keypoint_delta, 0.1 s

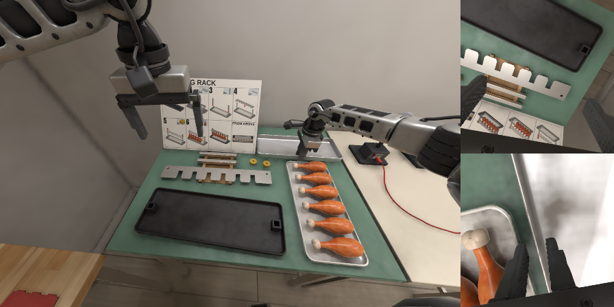R 291 465 441, 0 100 0, 9 0 100, 21. L -126 203 262, 0 100 0, -100 0 -7, 110. Base. Head -4 46. Camera 498, 0 72 70, 100 0 0

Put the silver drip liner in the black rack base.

R500505500500499500500499500 L500500500 B500500500 E500499
